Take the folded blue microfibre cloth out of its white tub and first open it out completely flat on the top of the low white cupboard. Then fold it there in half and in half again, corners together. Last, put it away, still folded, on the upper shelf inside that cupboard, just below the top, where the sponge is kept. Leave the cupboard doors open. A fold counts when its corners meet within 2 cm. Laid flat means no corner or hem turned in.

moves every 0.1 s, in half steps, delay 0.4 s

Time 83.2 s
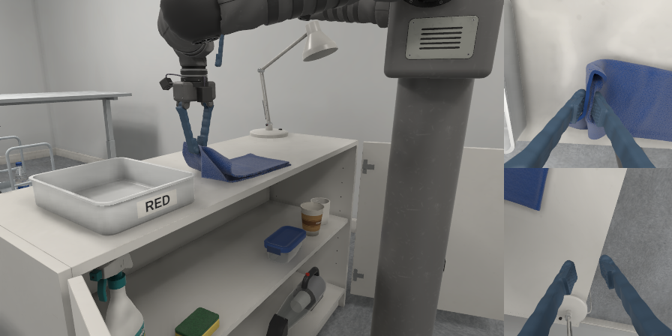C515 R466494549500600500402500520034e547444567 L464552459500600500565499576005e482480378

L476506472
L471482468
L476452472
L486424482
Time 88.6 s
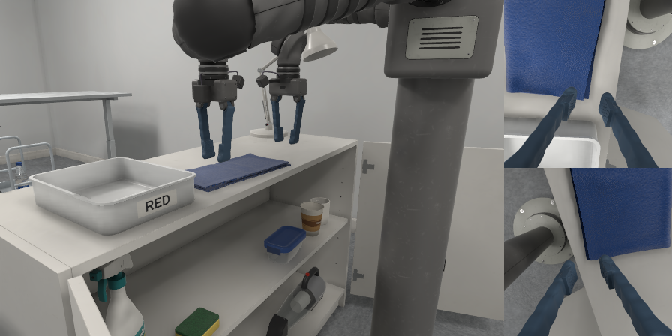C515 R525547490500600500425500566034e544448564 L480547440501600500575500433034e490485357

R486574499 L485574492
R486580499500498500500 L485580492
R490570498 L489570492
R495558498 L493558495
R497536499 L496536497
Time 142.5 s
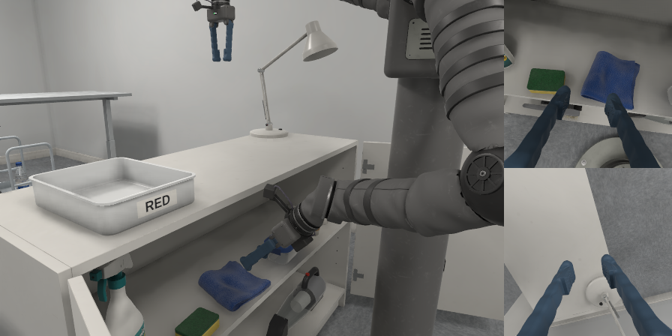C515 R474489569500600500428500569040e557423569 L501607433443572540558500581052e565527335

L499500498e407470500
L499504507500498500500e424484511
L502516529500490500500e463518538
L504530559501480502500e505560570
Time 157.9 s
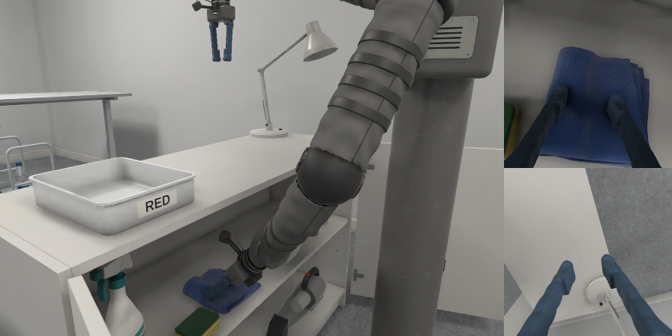C515 R474489569500600500428500569040e557423569 L476645459446572543559496581060e529538376

L573426509497480506500e540508465
L595426517495472507500e568524482
L614436527498464508500e599542511
L623450534500458509500e624552538
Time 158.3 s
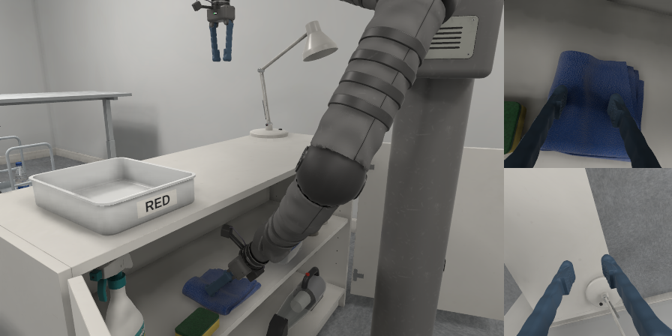C515 R474489569500600500428500569040e557423570 L479638458444572542557496582060e529536370

L630464540500454509500e640556564
L630474544500454509500e645550581
L617480542502458508500
L598484534501466506500
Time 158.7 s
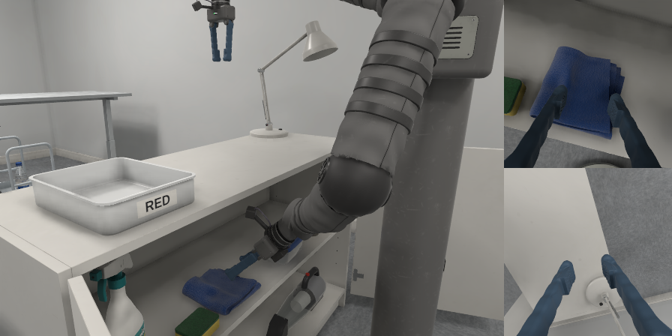C515 R474489569500600500428500569040e557423570 L494628461436571531543499590060e541541369

L564490523501478506500
hold
hold
L504500503500498500500
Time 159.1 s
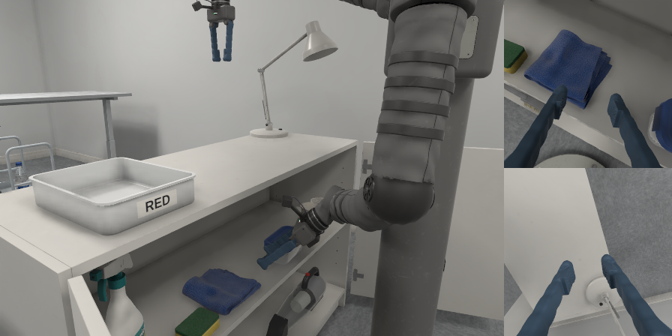C515 R474489569500600500428500569040e557423570 L513625468428568517522500597060e561547380

hold
hold
L476498490500508500500
L450498479499520498500
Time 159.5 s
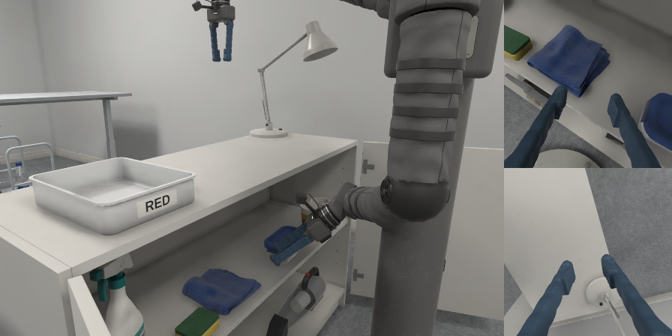C515 R474489569500600500428500569040e557423570 L517624469427567513518500598060e567548384

L414498462499532498500e399476420
L389500453498540496496
L374504447500544496500
L367508446500542496492
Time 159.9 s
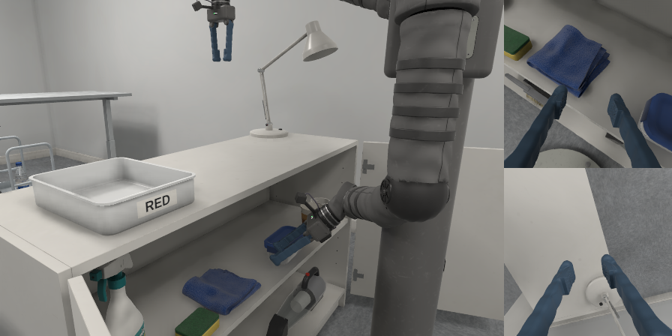C515 R474489569500600500428500569040e557423569 L515624468427567515520500598060e564548382

L365512447500540496500e369436432
L366516449499536498500e380436448
L383514454499530498500
L403512463499524498500
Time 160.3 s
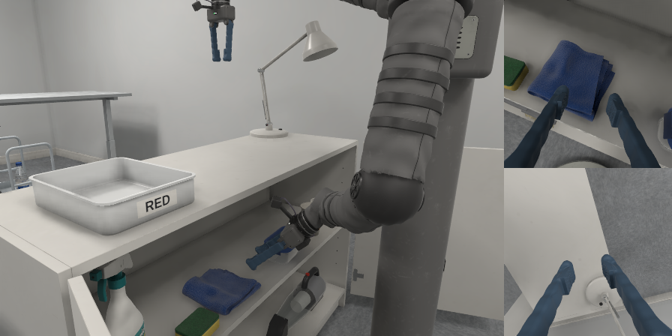C515 R474489569500600500428500569040e557423569 L497624461433568529541500591052e545541368

L437508475
L466504487499508498497
hold
hold
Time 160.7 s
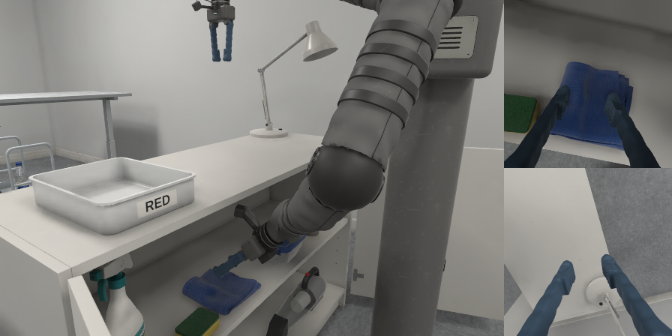C515 R474489569500600500428500569040e557423569 L479627454439569540556500583052e529533361

hold
hold
hold
hold
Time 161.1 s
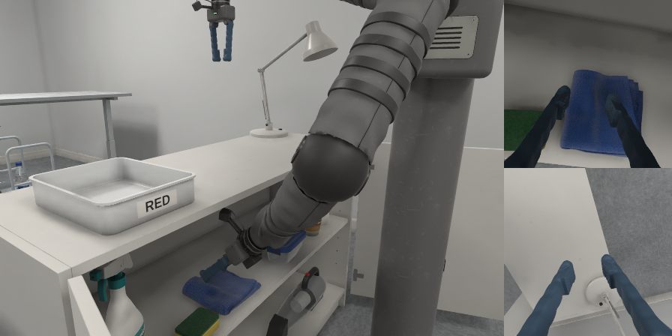C515 R474489569500600500428500569040e557423569 L474627453441569542558500581049e526531361

L482512517
L461524532
L434540555
L422548566e471516608
L430548564
L449544554
L475534538
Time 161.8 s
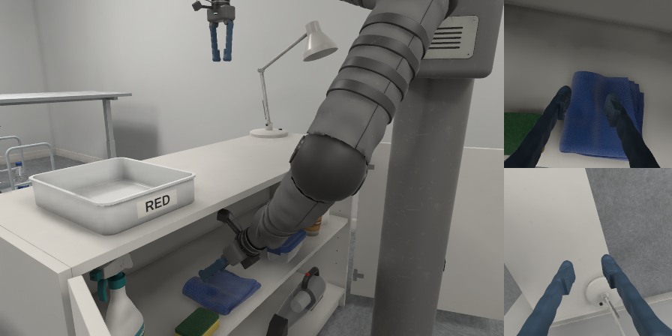C515 R474489569500600500428500569040e557423569 L471629455441569542558500581049e524532366

L495526530
L509520525
L517516523
L518512522
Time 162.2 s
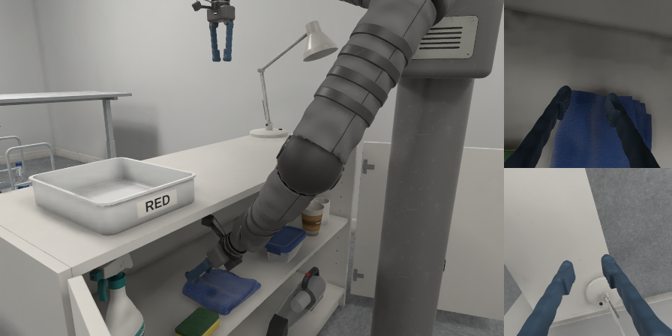C515 R474489569500600500428500569040e557423569 L462636464441569542558500581049e522534379

L520510521
L520508521
L520508521
L520508521
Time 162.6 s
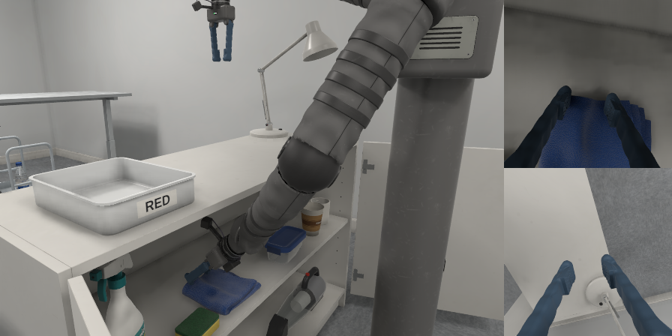C515 R474489569500600500428500569040e557423569 L462640469441569542558500581049e524536387

L522506520
L520496516
L521484514
L526470506
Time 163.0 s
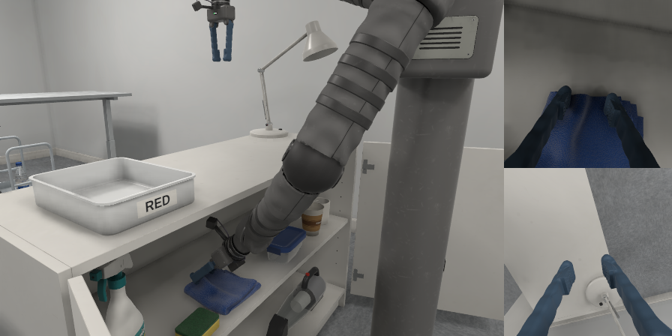C515 R474489569500600500428500569040e557423569 L465641472441569542558500581049e526538389

L534460496e494492451
L556452482
L578446468
L587450463
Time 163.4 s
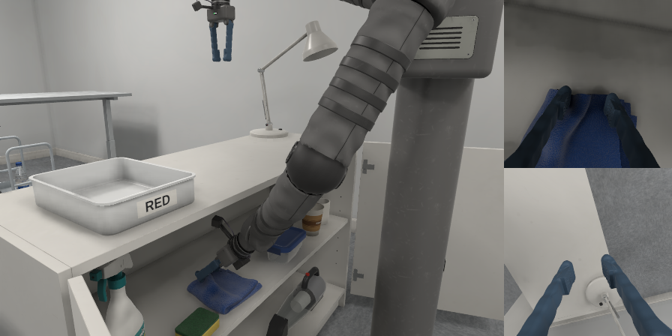C515 R474489569500600500428500569040e557423569 L468640474441569542558500581049e527538389

L579458465
L553472476
hold
hold
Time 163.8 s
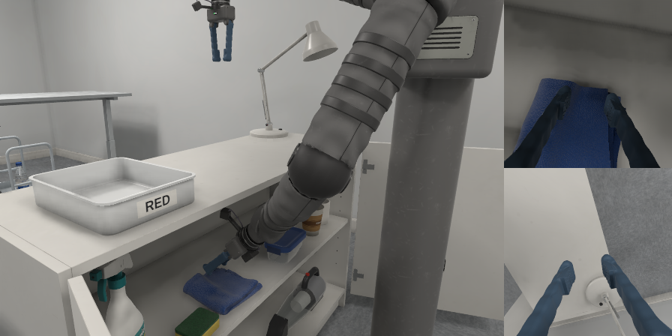C515 R474489569500600500428500569040e557423570 L477633472442570542558500581049e529537377

hold
hold
hold
L480510497501500502503e486496508
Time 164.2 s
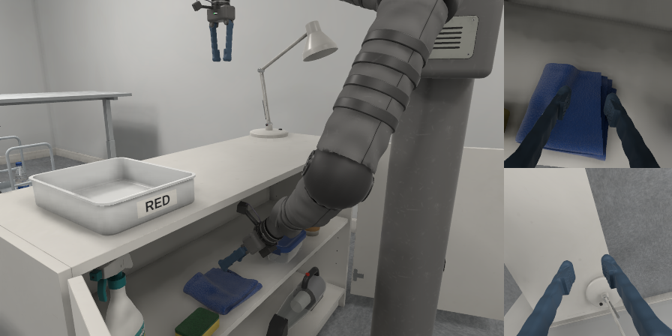C515 R474489569500600500428500569040e557423570 L485629468442570542558500581049e532538371

L457520496503500501507e481494515
L428534493504500503500e475496529
L410544493505500504500e477498542
L414550496
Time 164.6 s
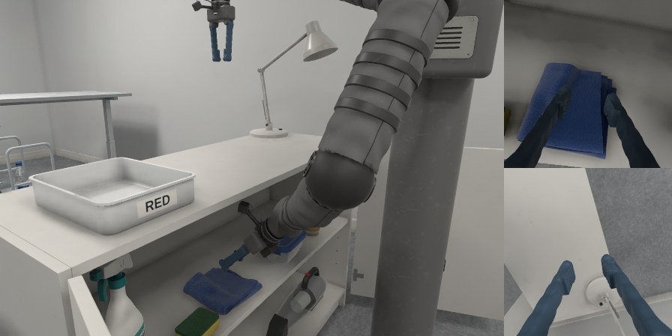C515 R474489569500600500428500569040e557423570 L485629468441569542558500581049e532538371

L425550504
L446548506
L464544508
L479540507
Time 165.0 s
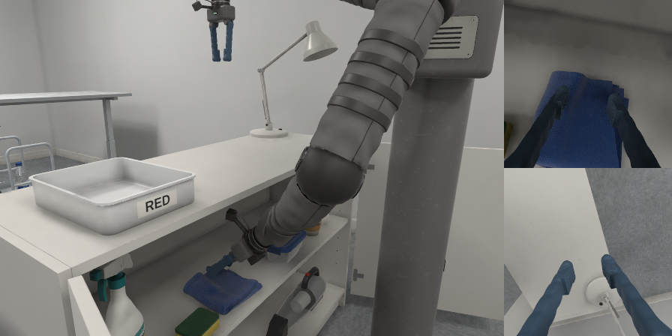C515 R474489569500600500428500569040e557423569 L473635467440567543558500581056e528537377

L490536503
hold
L500514500
hold
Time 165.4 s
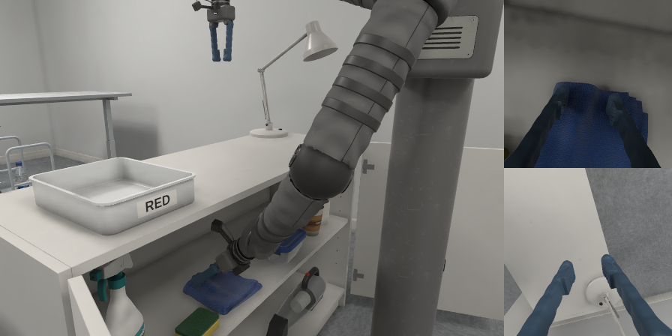C515 R474489569500600500428500569040e557423569 L466642468440567544558500581056e528538386

hold
hold
hold
L503504501500500500506
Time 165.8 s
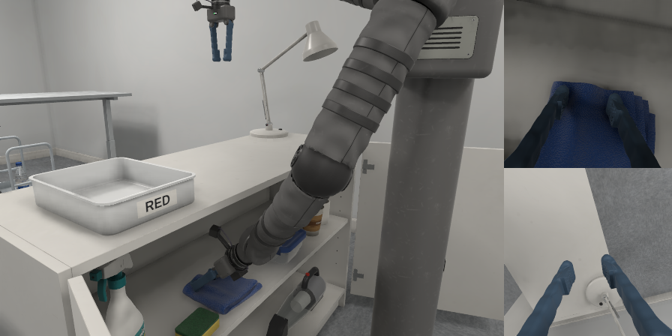C515 R474489569500600500428500569040e557423569 L465644468440567544558500581056e529539389

L504504503502500499512
L507504505
L508504507500500500518
L509504509
L508504507500500500512
L508504507
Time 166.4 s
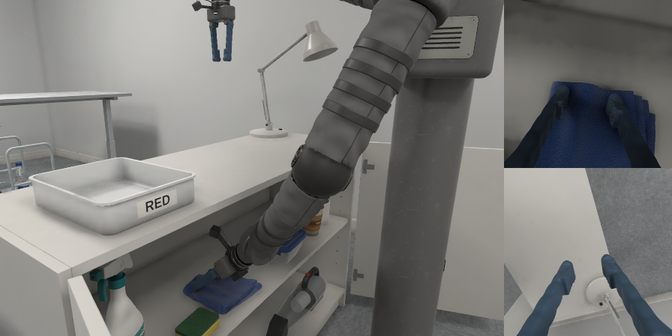C515 R474489569500600500428500569040e557423569 L466645469440567544558499581056e529539389

L509502509500500500506
L511502508
L509502509
hold
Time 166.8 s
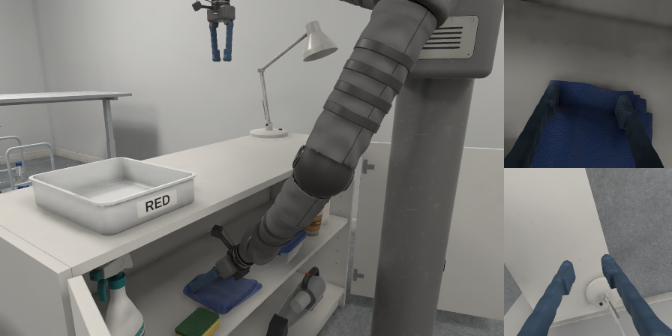C515 R474489569500600500428500569040e557423570 L467645470440567544558499581083e530540390

hold
hold
hold
L504486500
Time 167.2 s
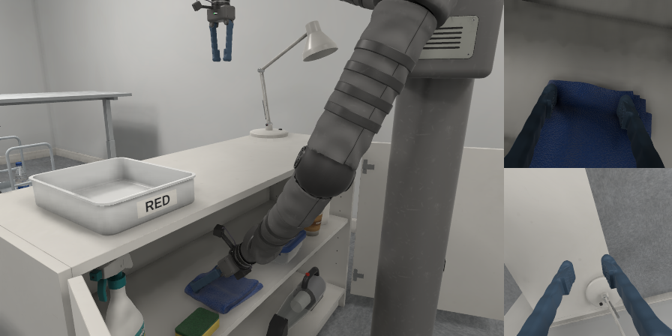C515 R474489569500600500428500569040e557423570 L468645471439566544558500581088e531540391

L510468497e484490461
L524452494497500499500e484488440
L538444491
L564440489496502497500
L580438485497500495500
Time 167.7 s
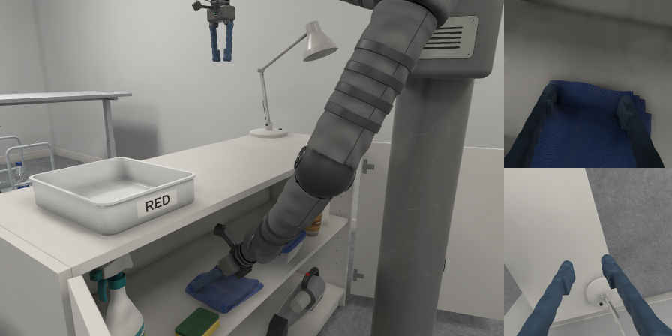C515 R474489569500600500428500569040e557423569 L468643471440567544558499581089e530540389

L581444486497500495500
L569454488e515494447
L546470493
hold
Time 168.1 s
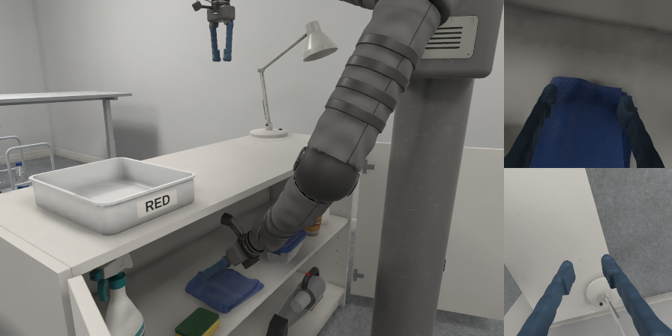C515 R474489569500600500428500569040e557423570 L474636470440568543558500581089e529538381

hold
L504498498
hold
hold
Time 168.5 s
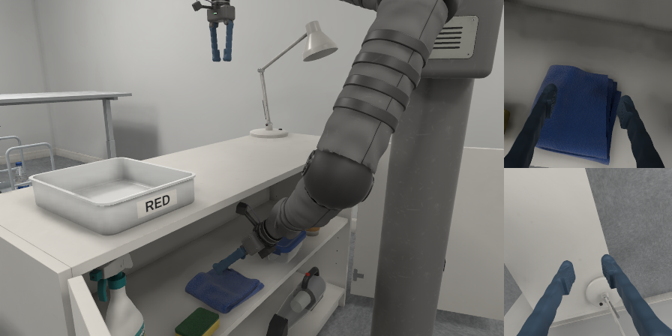C515 R474489569500600500428500569040e557423570 L485629468441569542558500581089e532538371

L492514484499504498483
L482528466498508496460
L469550446495510496460
L461564439495512496460
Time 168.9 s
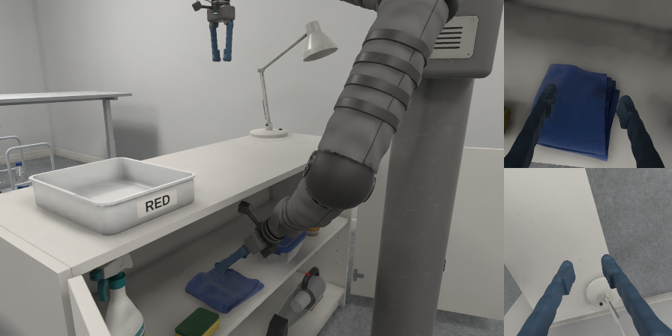C515 R474489569500600500428500569040e557423569 L485628468441569542558500581089e532537371

L462566454497510495500
L468562478498506496473
L480552497
L488544504e505512538
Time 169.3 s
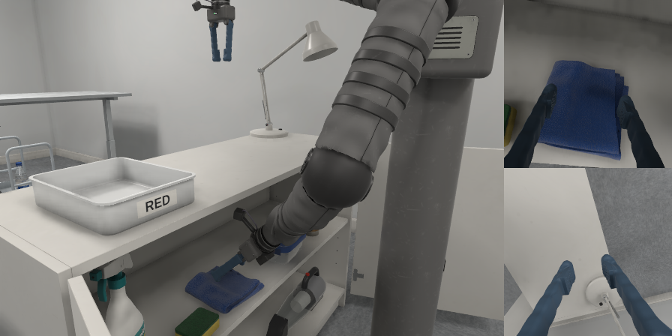C515 R474489569500600500428500569040e557423570 L482634462444571543562500579073e530536369

L496530502e502508526
hold
hold
hold
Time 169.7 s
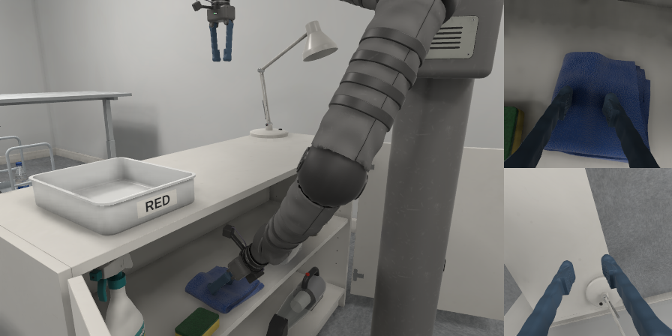C515 R474489569500600500428500569040e557423569 L478643459447572545564500577046e530537374

hold
L500502500500500500490
L500502500500500500490
L500502500500500500490
hold
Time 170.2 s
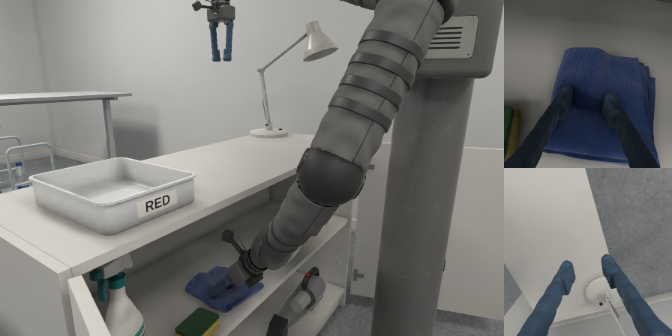C515 R474489569500600500428500569040e557423569 L477645459447572544564500577046e530538375

hold
L499502498500500500490
L499502498500500500490
L500502500500500500490
L500502500500500500490
L500502500500500500491
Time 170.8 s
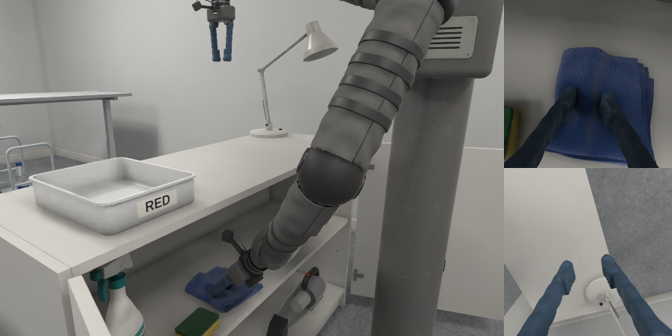C515 R474489569500600500428500569040e557423569 L477645459447572544564500577027e530538375

L500502500500500500491
L500502500500500500494
L500502500500500500494
L500502500500500500495
